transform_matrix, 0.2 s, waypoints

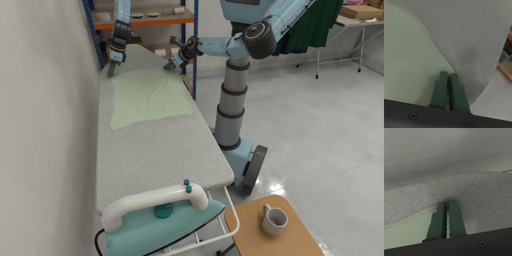R 386 -494 895, 31 -29 -90, -69 -72 0, 6. L 189 -305 895, 1 -78 -63, -100 -2 1, 6. Camera 1042 282 1379, -67 -35 -65, -47 88 1
right matrix: 0.649 -0.695 0.310 0.386 -0.630 -0.719 -0.294 -0.494 0.427 -0.004 -0.904 0.895; gripper: 0.006
left matrix: 0.018 -1.000 0.011 0.189 -0.630 -0.020 -0.776 -0.305 0.776 0.007 -0.631 0.895; gripper: 0.006

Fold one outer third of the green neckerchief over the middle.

right matrix: 0.649 -0.694 0.311 0.389 -0.629 -0.720 -0.294 -0.492 0.428 -0.004 -0.904 0.893; gripper: 0.002
left matrix: 0.021 -1.000 0.012 0.193 -0.641 -0.023 -0.767 -0.305 0.767 0.008 -0.641 0.891; gripper: 0.007
